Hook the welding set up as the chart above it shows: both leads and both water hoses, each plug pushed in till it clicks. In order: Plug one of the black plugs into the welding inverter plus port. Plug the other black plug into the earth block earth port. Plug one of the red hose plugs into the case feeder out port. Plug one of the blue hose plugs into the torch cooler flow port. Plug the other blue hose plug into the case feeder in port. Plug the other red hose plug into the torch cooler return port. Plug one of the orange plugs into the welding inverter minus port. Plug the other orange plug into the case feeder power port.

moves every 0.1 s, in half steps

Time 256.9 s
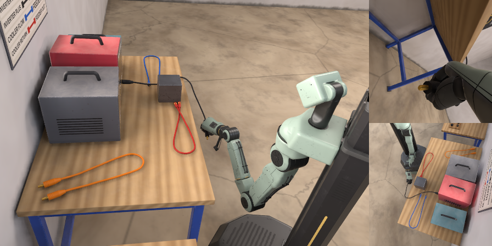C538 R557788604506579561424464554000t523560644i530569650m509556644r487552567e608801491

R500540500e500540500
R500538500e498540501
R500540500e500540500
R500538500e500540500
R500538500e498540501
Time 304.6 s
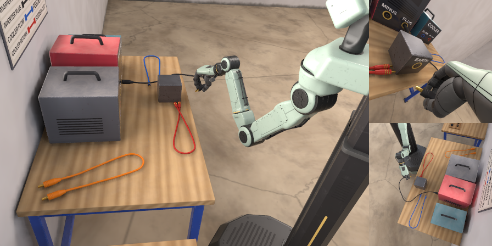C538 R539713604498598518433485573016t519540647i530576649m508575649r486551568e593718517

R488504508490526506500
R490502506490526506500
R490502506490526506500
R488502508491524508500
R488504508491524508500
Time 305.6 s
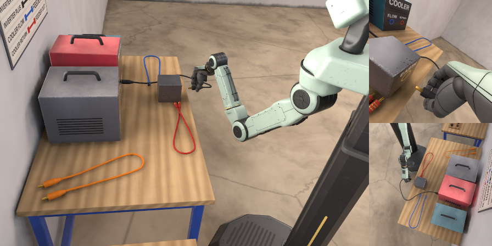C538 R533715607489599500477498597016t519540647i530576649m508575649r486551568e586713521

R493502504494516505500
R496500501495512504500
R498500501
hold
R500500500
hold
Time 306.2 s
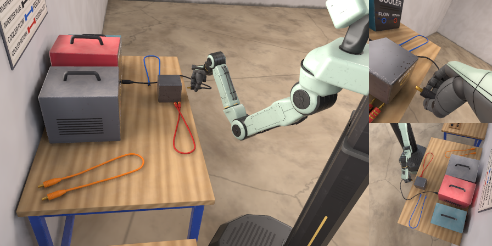C538 R532716607486599498483500599016t519540647i530576649m508575649r486551568e585712522

hold
R494498500500502500500
R489498499
R480498499500504497500
R476498497
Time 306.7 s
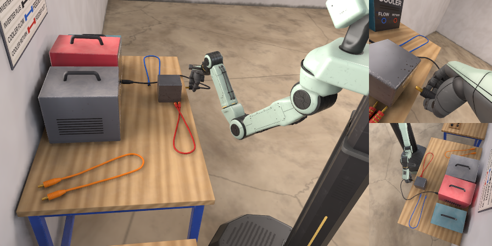C538 R529716607487599498485500599016t519540647i530576649m508575649r486551568e583711522

R476498497500504497500
R480498499500504497500
R483498499502504499500
R486498499
hold
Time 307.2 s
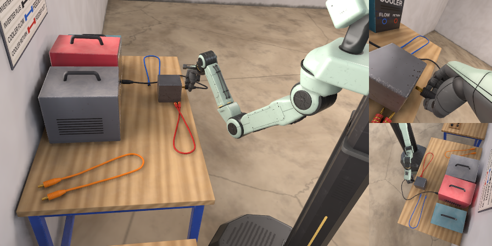C538 R523715607488599499488500599016t519540647i530576649m508575649r486551568e579709522

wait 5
R502498499
hold
hold
hold
R498502501
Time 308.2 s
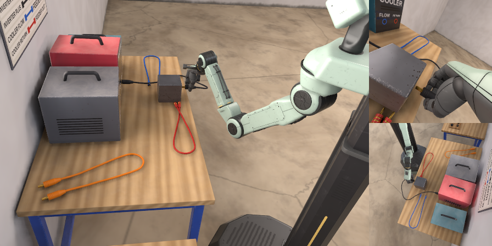C538 R524715607488599499488500599016t519540647i530576649m508575649r486551568e579709522

R497504500
R494502500
R494500500
R494500500
R494500500
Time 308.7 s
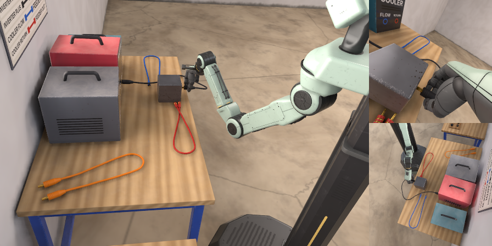C538 R522716607488599499488500599016t519540647i530576649m508575649r486551568e579709522

R492498499t504520493i499487496m500489496
R492498499
R490498498
R488498495500500500500
R499498498
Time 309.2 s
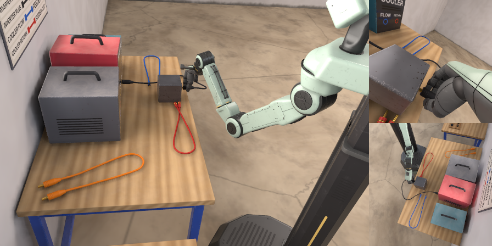C538 R521716607489599498488500599016t520540647i530576649m509575649r486551568e578709522

R506498500
hold
R502498499
hold
R502498499
hold
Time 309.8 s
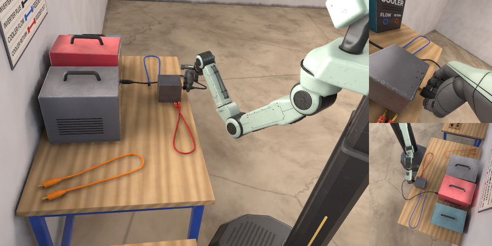C538 R521716607489599499488500599016t521540647i531576649m509575649r486551568e578709522

R502496499
R502494496
R502492496
R500494497
R497494497
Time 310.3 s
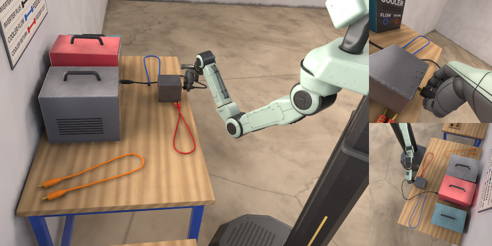C538 R522715606489599499488500599016t521540647i531576650m509575649r486551568e578709522

R495496497
R495496497
R493496498
R490496498
R499498498500500500500
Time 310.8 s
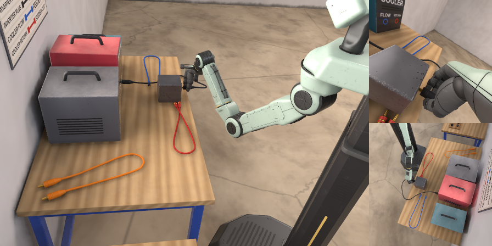C538 R521715606489599498489500599016t520540647i530576649m508575649r486551568e577708522

R503498497
hold
Rt501520493m499490496
R499496498
hold
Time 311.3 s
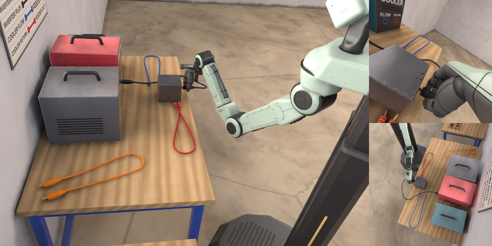C538 R521715606489599498489500599016t521540647i530576650m508575649r486551568e577709522

hold
hold
R499498498
hold
R499500498
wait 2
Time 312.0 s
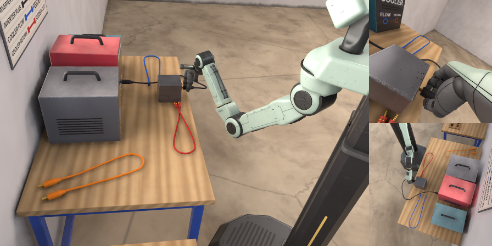C538 R521716606489599498489500599016t520540647i530576649m508575649r486551568e577709522

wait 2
R499498498t502521492i499489496
R494498500
R492498499
R490498498
R492498497
